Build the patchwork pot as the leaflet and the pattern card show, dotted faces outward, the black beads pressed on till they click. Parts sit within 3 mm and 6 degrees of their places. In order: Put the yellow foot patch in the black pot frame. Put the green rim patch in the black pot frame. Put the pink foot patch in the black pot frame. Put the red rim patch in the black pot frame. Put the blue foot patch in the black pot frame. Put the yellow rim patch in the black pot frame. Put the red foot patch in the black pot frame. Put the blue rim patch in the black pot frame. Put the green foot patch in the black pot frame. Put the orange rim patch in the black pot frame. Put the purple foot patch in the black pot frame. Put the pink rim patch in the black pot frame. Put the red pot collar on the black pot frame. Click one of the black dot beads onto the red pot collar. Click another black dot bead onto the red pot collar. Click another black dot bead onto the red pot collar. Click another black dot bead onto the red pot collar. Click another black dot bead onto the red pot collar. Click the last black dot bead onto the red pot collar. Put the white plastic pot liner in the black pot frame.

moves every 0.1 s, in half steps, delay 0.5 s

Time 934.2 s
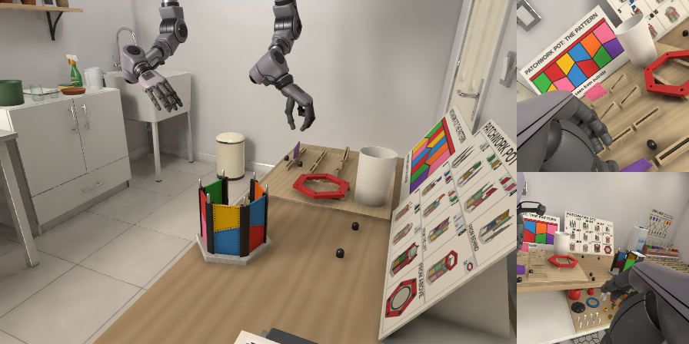C523 R430563528546589499544476413096t515488623i526605624m505606625r484606622l460602603e413506622 L535578520500600500408500538018t515469624i522437625m505436625r489459566l473462560e528501604

L502530500
L502524500
L500516500
L500508500
L500502500
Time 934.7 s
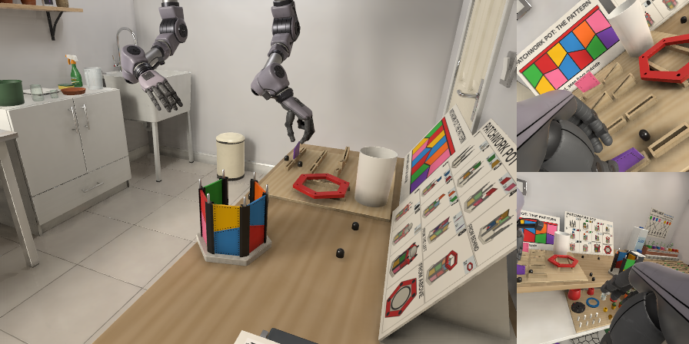C523 R430563528546589499544476413096t515488623i526605624m505606625r484606622l460602603e413506622 L536588521499600500408499538018t515469624i522437625m505436625r489459566l473462560e526502601

hold
hold
Lt500496500i500504500m500503500
Lt500495500i500505500m500504500
Lt500495500i499505500m500504500
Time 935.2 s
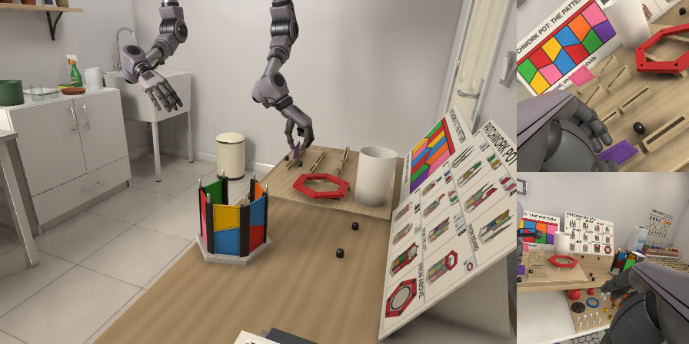C523 R430563528546589499544476413096t515488623i526605624m505606625r484606622l460602603e413506622 L536594521499600500408499538018t515469624i522437625m505436625r489459566l473462560e525503599

Lt500495500i499506500m500504500
Lt500495500i499506500m500504500
Lt500495500i499506500m500504500
Lt500495500i500505500m500505501
Lt500500499i500501499m500505500
Lt500498499i500502499m500501500
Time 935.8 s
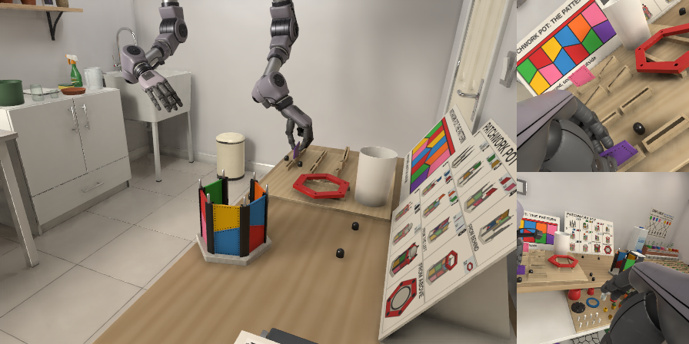C523 R430563528546589499544476413096t515488623i526605624m505606625r484606622l460602603e413506622 L536594521499600500408499538007t515464625i521442626m505441625r489459566l473462560e525503599

Lt501490497i499507498m500502498r500500499l500500499
Lt502481494i499507497m500504497r500500497l500500497
Lt503477492i499509496m500507496
Li499511495r500500497
Lt502481493i499512495r500500497l500500498
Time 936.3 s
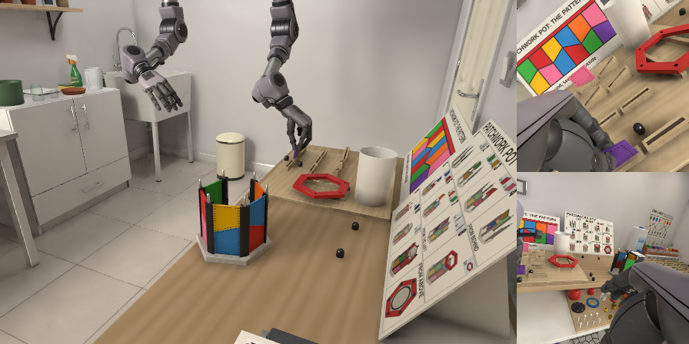C523 R430563528546589499544476413096t515488623i526605624m505606625r484606622l460602603e412506622 L536594521499600500408499538001t515463625i521447626m505446626r489459566l473462560e525503599

Ll500500498
Lr500500497l500500498
Ll500500498
L498500498r500499497l500499498
hold
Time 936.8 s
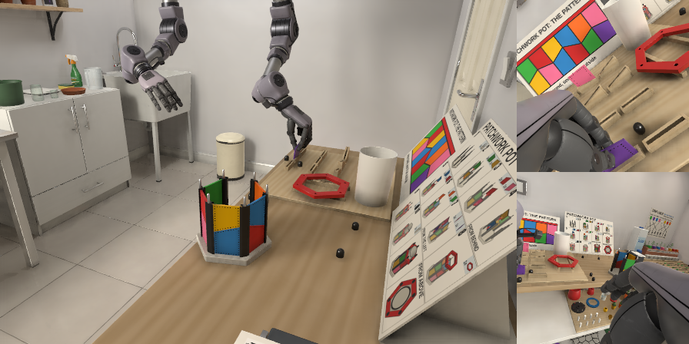C523 R430563528546589499544476413096t515488623i526605624m505606625r484606622l460602603e413506622 L536594521499600500408499538000t515460625i521446626m505446625r489459562l473462556e525503599

Lt503481493r500499498l500499498
hold
hold
L500494500r500499499l500499499
L500484500
L502474500
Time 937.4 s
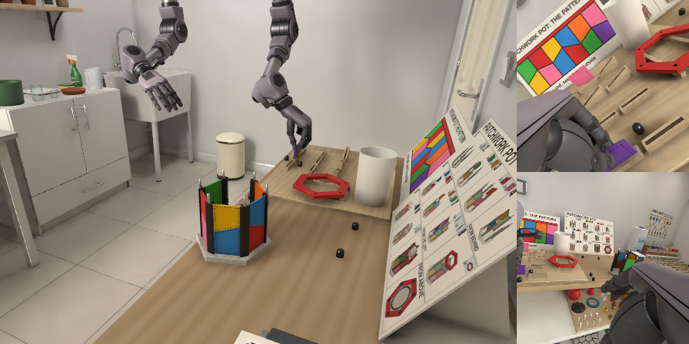C523 R430563528546589499544476413096t515488623i526605624m505606625r484606622l460602603e413506622 L535594520499600500408499538000t515460625i521446626m505446625r488458557l473461553e525503599

L500468500
L498460498
L498456500
L500456500
L502458500
L500462500
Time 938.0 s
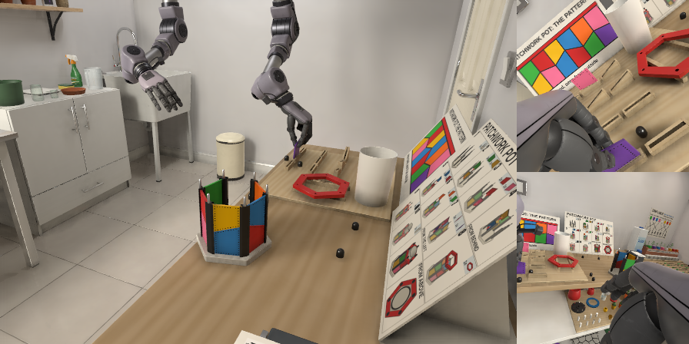C523 R430563528547589499544476413096t515488623i526605624m505606625r484606622l460602603e412506622 L536590520499600500408500538000t515460625i521446626m505446625r488457556l472460551e526503600

L500464500
L500472500500502500500
L500480500500506500500
L500480500500516500500
L500474500500524500500
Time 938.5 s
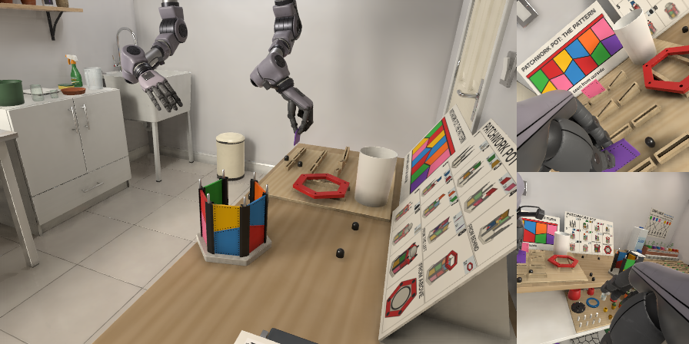C523 R430563528547588499544476413096t515488623i526605624m505606625r484606622l460602603e412506622 L535577520499600500408499538000t515460625i521446626m505446625r488457556l472460551e529500605

L498468500500532500500
L490464499500536500500
L482468500500538500500
L474476498500538500500
L466484499500536500500
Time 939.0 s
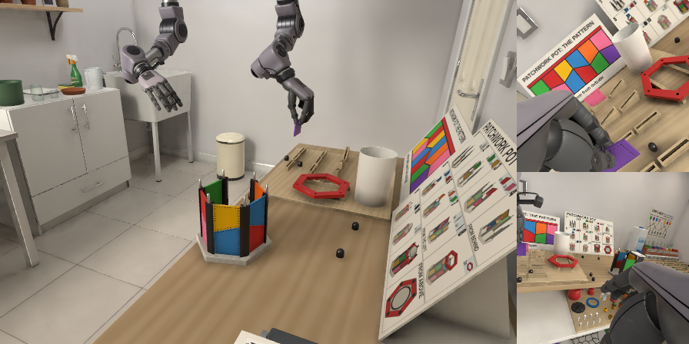C523 R430563528547589499544476413096t515488623i526605624m505606625r484606622l460602603e412506622 L535570520500600500412499548000t515460625i521446626m505446625r488457556l472460551e532498609

L462490499498536500500
L462492501498538500500
L464494499500538500500
L462494499500538502500
L460494499500536502500
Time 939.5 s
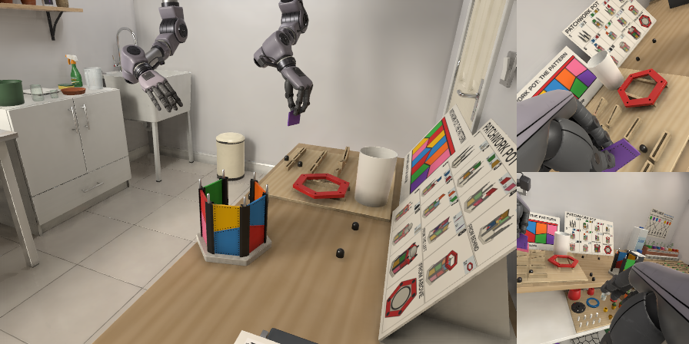C523 R430563528547589499544476413096t515488623i526605624m505606625r484606622l460602603e412506622 L530562520500600501435500576000t515460625i521446626m505446625r488457556l472460551e535495615

L460494499500536502500
L460494497500538500500
L462494497500538500500
L462492497500536502500
L466492497500534502500
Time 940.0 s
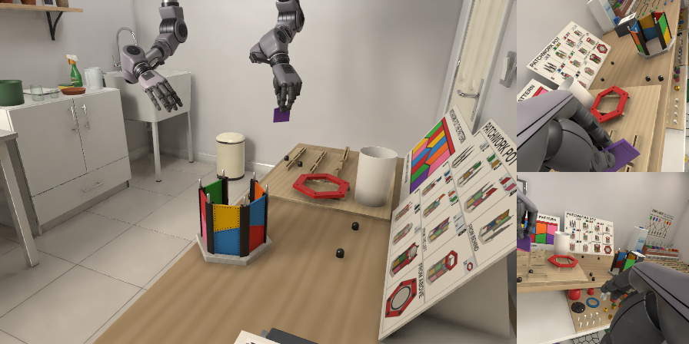C523 R430563528546589499544476413096t515488623i526605624m505606625r484606622l460602603e413506622 L520561520500600500462500593000t515460625i521446626m505446625r488457556l472460551e532494619

L470492499500530500500
L476494498500524500500
L484498497500516502500
L492500499500508502500
L498500500500504500500
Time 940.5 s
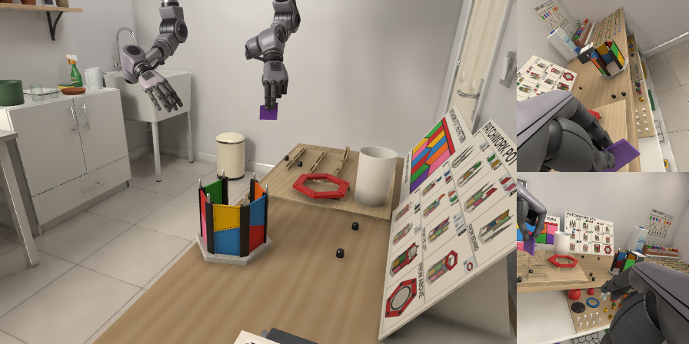C523 R430563528546589499544476413096t515488623i526605624m505606625r484606622l460602603e413506622 L509559519500600500499500600000t515460625i521446626m505446625r488457556l472460551e528494621

hold
hold
L500500500 B501500500
B505501500
B513504500
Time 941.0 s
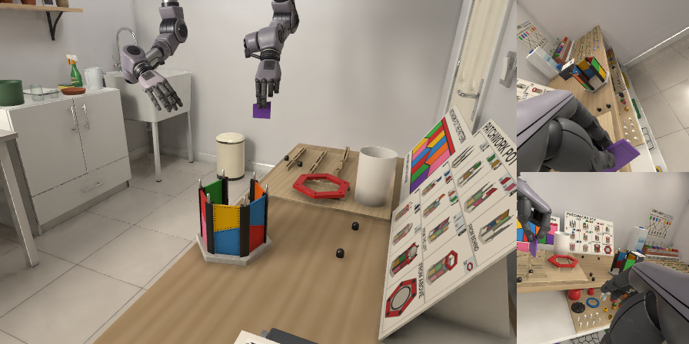C523 R430563528546589499544476413096t515488623i526605624m505606625r484606622l460602603e413506622 L505558519500600500513500599000t515460625i521446626m505446625r488457556l472460551e527494620

B522507500
B531509500
B539511500
B546513500
Lt504481493m500508496 B552514500
B557516501
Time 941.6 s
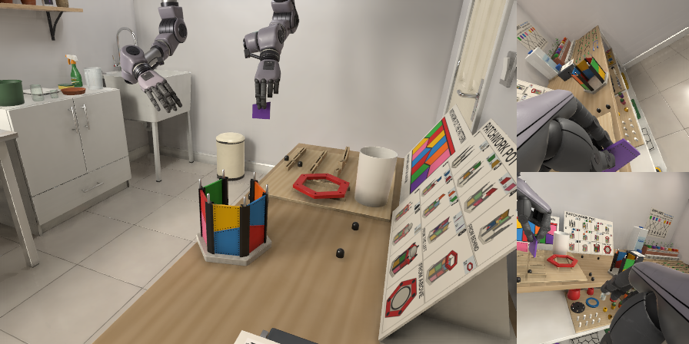C523 R430563525546589499544476413096t515488623i526605624m505606625r484606622l460602603e412506617 L504558516500600500513500599000t515460625i521446626m505446625r488457556l472460551e526494615

B561517501
B565518500
B565518500
B566519500
B564518500
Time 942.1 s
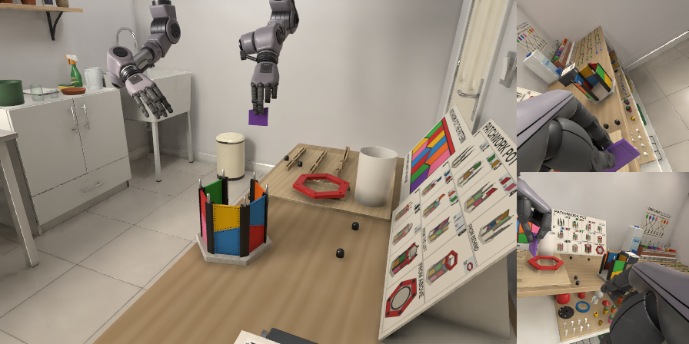C523 R427563503547589499544476413096t515488623i526605624m505606625r484606622l460602603e410506596 L502558494500600500513500599000t515460625i521446626m505446625r488457556l472460551e524494595

B562518500
B560517501
B554515501
B548513500
B542512500
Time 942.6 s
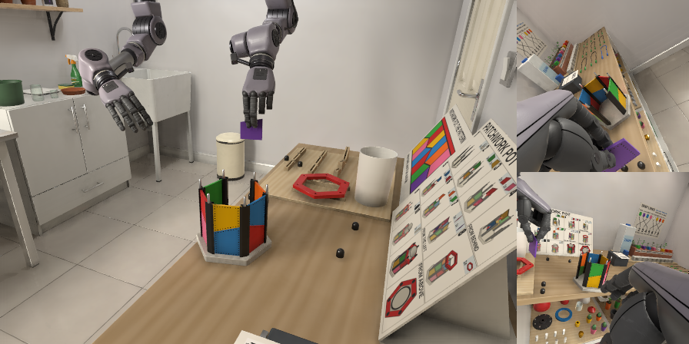C523 R423563466546589499544476414096t515488623i526605624m505606625r484606622l460602603e405506560 L498558457500600500513500599000t515460625i521446626m505446625r488457556l472460551e520494559

B534510500
B524507500
B515504500
B507502500
hold
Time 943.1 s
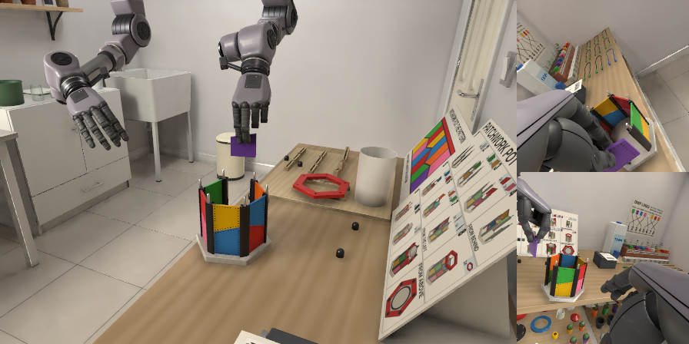C523 R419563432546589499544476414096t515488623i526605624m505606625r484606622l460602603e401506523 L494558423500600500513500599000t515460625i521446626m505446625r488457556l472460551e516494522

hold
hold
hold
hold
hold
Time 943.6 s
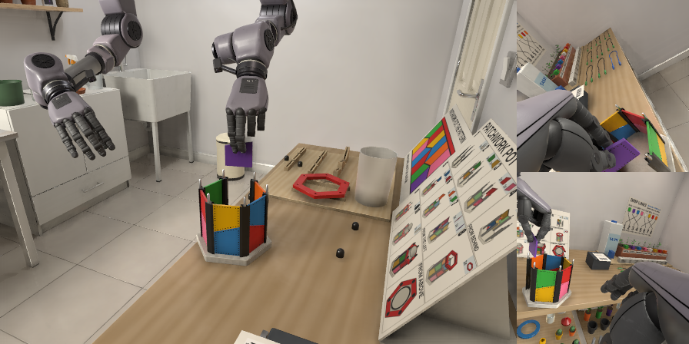C523 R418563421546589499544476414096t515488623i526605624m505606625r484606622l460602603e400506515 L493558412500600500513500599000t515460625i521446626m505446625r488457556l472460551e515494514

L500500500498500498500
L498502502496502496500
L496506504495504492500
L496506504493504491500
L496506502493502493500
L498508502
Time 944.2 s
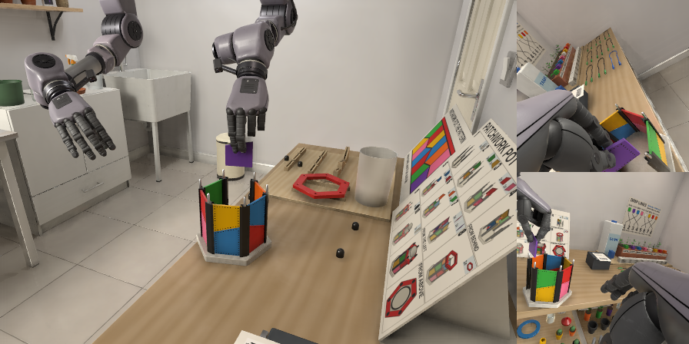C523 R418563422546589499544476414096t515488623i526605624m505606625r484606622l460602603e400506516 L493558413500600500513500599000t515460625i521446626m505446625r488457556l472460551e515494514

L498510500
L500510500
L500512500
L500512500
L500510500
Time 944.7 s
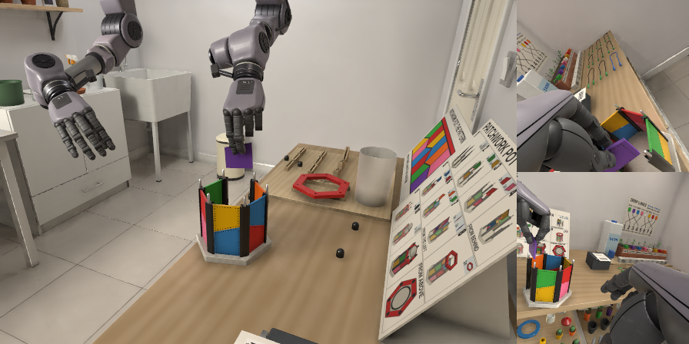C523 R418563422546589499544476414096t515488623i526605624m505606625r484606622l460602603e400506516 L492560414507600495515504599000t515460625i521446626m505446625r488457556l472460551e510494517

L500510500
L500510500
hold
hold
hold
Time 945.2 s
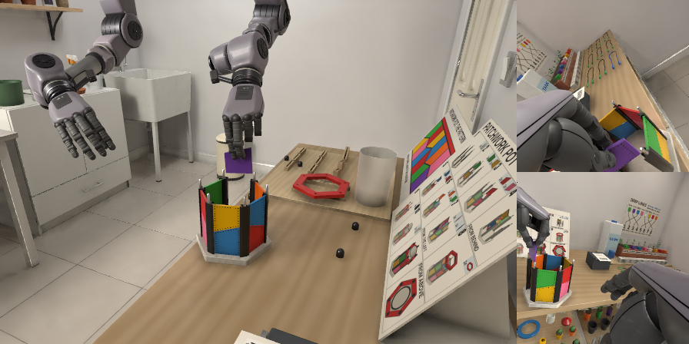C523 R418563422546589499544476414096t515488623i526605624m505606625r484606622l460602603e400506516 L492562414507600495515504599000t515460625i521446626m505446625r488457556l472460551e510494516

hold
hold
L500500502
hold
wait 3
L500502500t502481493
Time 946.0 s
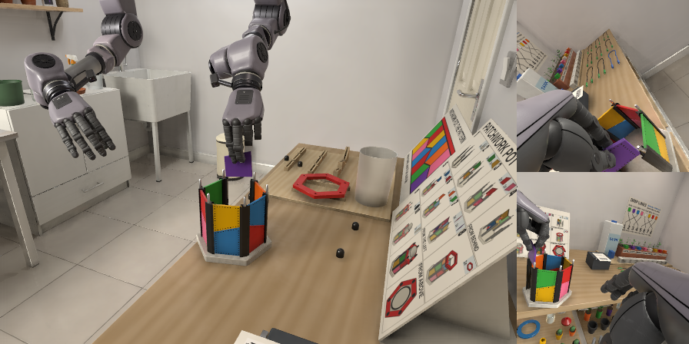C523 R418563422546589499544476414096t515488623i526605624m505606625r484606622l460602603e400506516 L492564414507600495515504599000t515460625i521446626m505446625r488457556l472460551e510495516

L500504500
L502504500
L502504500502502500500
L502504500
L500504498
L498504500
L496502500
L498502500500500502500
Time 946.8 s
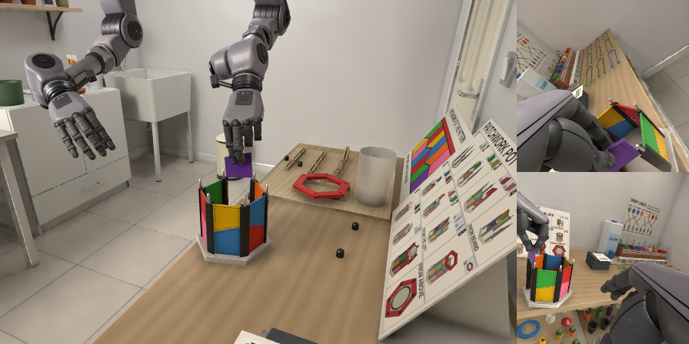C523 R418563422546589499544476414096t515488623i526605624m505606625r484606622l460602603e400506516 L492565414507600495515504599000t515460625i521446626m505446625r488457556l472460551e510495515

L502504500500500504500
L504506502501500506500
hold
L502504500500500504500
L502506500500500504500
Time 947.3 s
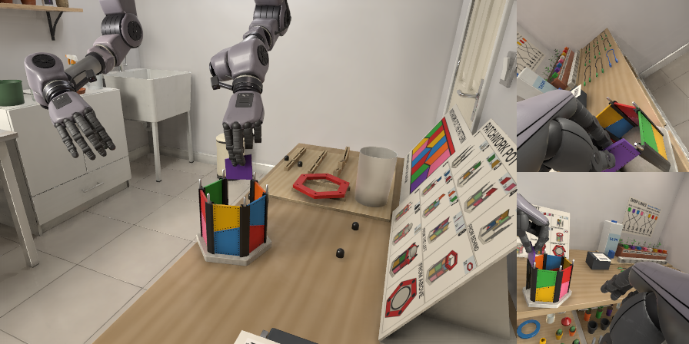C523 R418563422546589499544476414096t515488623i526605624m505606625r484606622l460602603e400506516 L492566414507600496516503599000t515460625i521446626m505446625r488457556l472460551e510495515

L502506500500500504500
L502508500
L502508500500500502500
L502508500500500502500
L502510500
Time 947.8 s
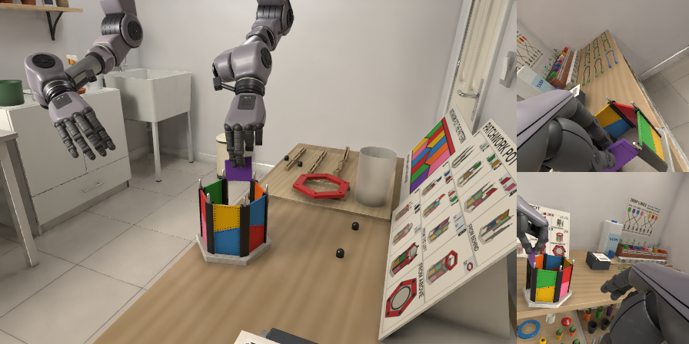C523 R418563422546589499544476414096t515488623i526605624m505606625r484606622l460602603e400506516 L492567414503600496516504599000t515460625i521446626m505446625r488457556l472460551e513495515

L502510500
L500510502
L500510502
L500510500
L500510500
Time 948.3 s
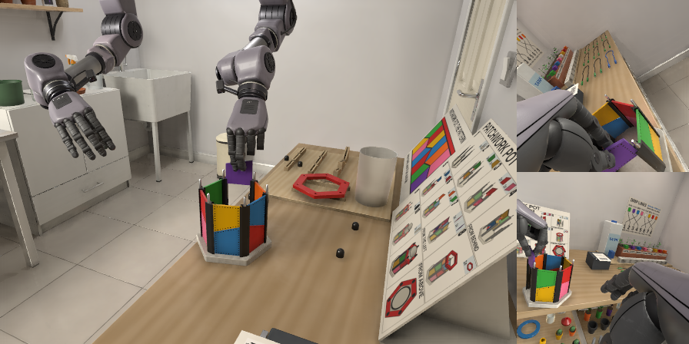C523 R418563422546589499544476414096t515488623i526605624m505606625r484606622l460602603e400506516 L493569414500600496516504599000t515460625i521446626m505446625r488457556l472460551e514495514

L500510500
L500510500
L500512500
L500512500
L500510500
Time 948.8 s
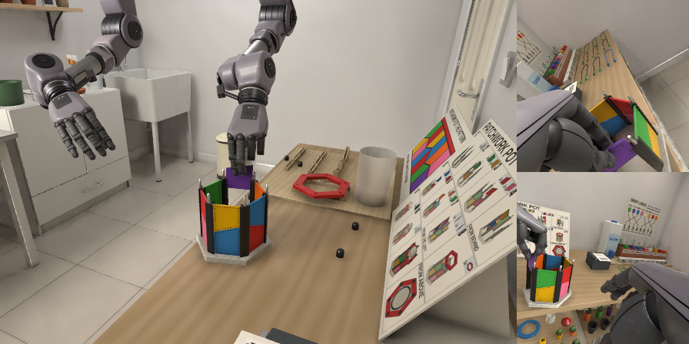C523 R418563422546589499544476414096t515488623i526605624m505606625r484606622l460602603e400506516 L493572414500600496516504599000t515460625i521446626m505446625r488457556l472460551e514495513

L502510500
L502510500
L500510500
L500512500
L500512500
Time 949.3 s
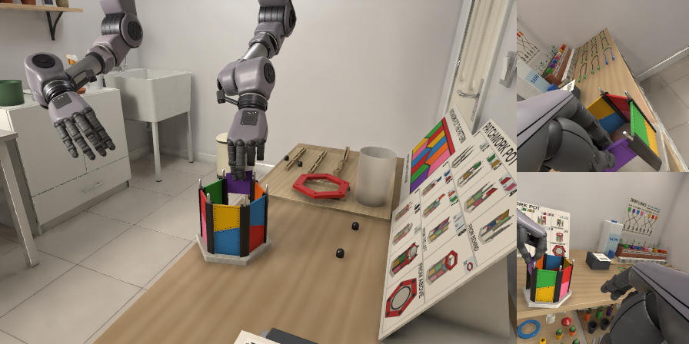C523 R418563422546589499544476414096t515488623i526605624m505606625r484606622l460602603e400506516 L493575414500600496516504599000t515460625i521446626m505446625r488457556l472460551e514496512

L500510500
L500508500
hold
hold
hold
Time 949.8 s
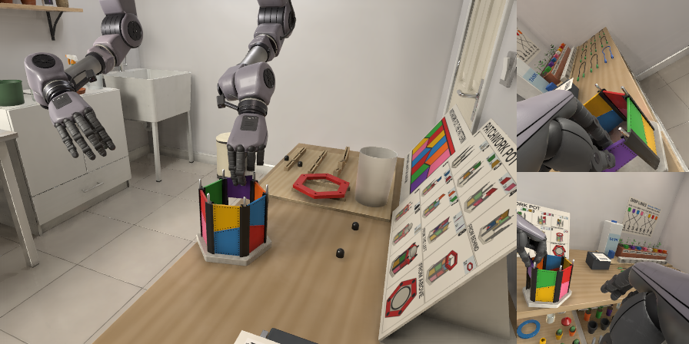C523 R418563422546589499544476414096t515488623i526605624m505606625r484606622l460602603e400506516 L493578414500600496516504599000t515460625i521446626m505446625r488457556l472460551e513496511

Lt502488496i499508497m500505497
Lt500498500i500501500m500501500
Lt500501500i500499500m500499500
hold
Lt500500499i500499499m500499499
Lt500501500m500499500
Lt500504500i500496500m500496500
Lt500508499i501492499m500493500r500502504l500501503
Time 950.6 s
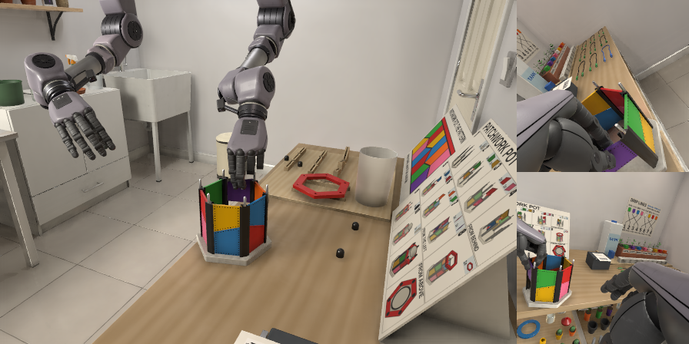C523 R418563422546589499544476414096t515488623i526605624m505606625r484606622l460602603e400506516 L493579414500600496516504599001t515461625i521445627m505445626r488457556l472460551e513497510

Lm500492500r500503506l500501504
Lm500495500r500503507l500501504
Lm500499500r500501506l500501505
hold
Ll500501503
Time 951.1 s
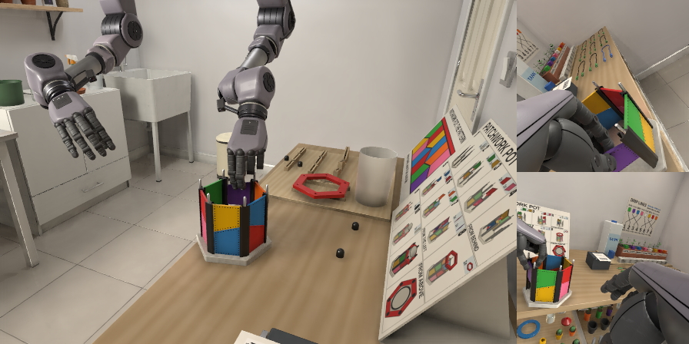C523 R418563422546589499544476414096t515488623i526605624m505606625r484606622l460602603e400506516 L493579414500600496516504599007t515464625i521442626m505442625r488457556l472460551e513497510

L500496500i500501500r500500501l500501502
L500494500
hold
hold
L500492502
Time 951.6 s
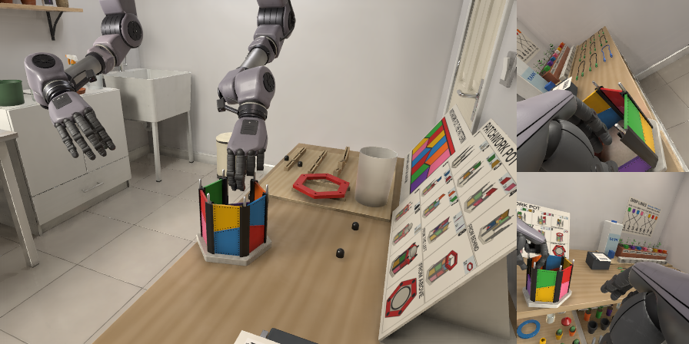C523 R418563422546589499544476414096t515488623i526605624m505606625r484606622l460602603e400506516 L493579414500600496516504599019t515470624i522436625m505437625r489460565l473462558e513497510

L500484500
L502474500
L502468500
L500466500
L500466498
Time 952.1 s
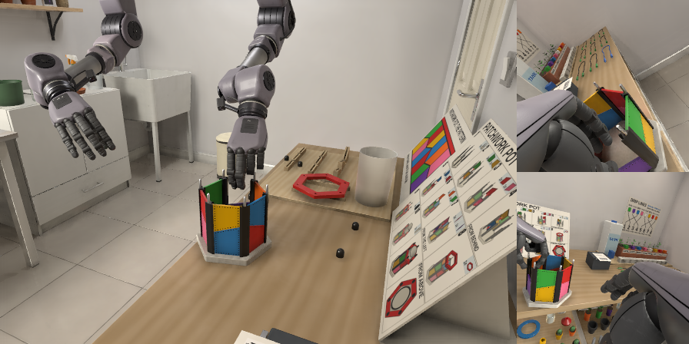C523 R418563422546589499544476414096t515488623i526605624m505606625r484606622l460602603e400506516 L493578414500600496516504599018t515470624i522437625m505437625r489460566l473463560e513497511

L500472498
L500482500500498500500
L500484500502488500500
L502480500502476502500
L510476499500470500500
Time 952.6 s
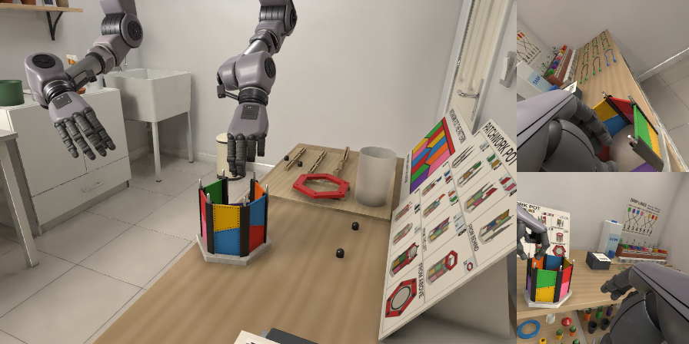C523 R418563422547589499544476414096t515488623i526605624m505606625r484606622l460602603e400506516 L493570414500600496516504599018t515470624i522437625m505437625r489460566l473463560e514495513

L516480501500466500500
L522488500502464500500
L526494500502466500500
L528498500500466500500
L528500502500464500500
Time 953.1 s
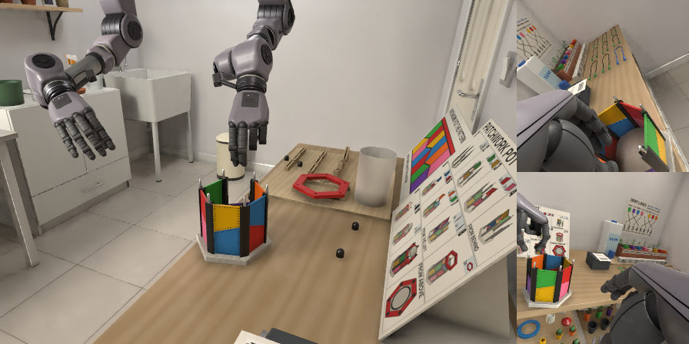C523 R418563422546589499544476414096t515488623i526605624m505606625r484606622l460602603e400506516 L494564414500600497504503600018t515470624i522437625m505437625r489460566l473463560e513495515

L528502502502466500500
L530502499502466498500
L532500499502464498500
L530500499500464500500
L528502500500466500500
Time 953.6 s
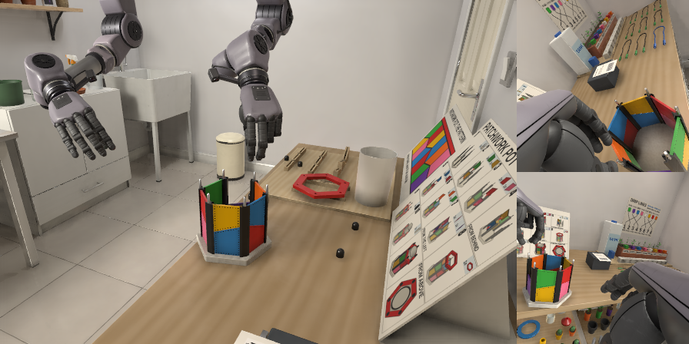C523 R418563422547589499544476414096t515488623i526605624m505606625r484606622l460602603e400506516 L500562414500600498471502596018t515470624i522437625m505437625r489460566l473463560e512494515

L528500502502466500500
L528500502502466500500
L530500499500466500500
L530500499500464500500
L530500501502466500500
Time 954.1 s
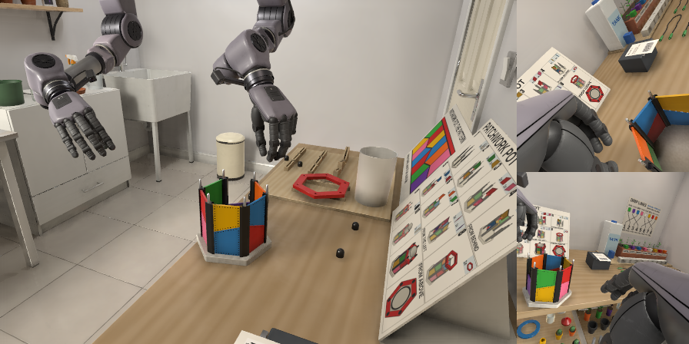C523 R418563422546589499544476414096t515488623i526605624m505606625r484606622l460602603e400506516 L509562414500600499441501581018t515470624i522437625m505437625r489460566l473463560e513496512

L528502502502468500500
L524502502502472500500
L518500500500478500500
L514498501500484500500
hold
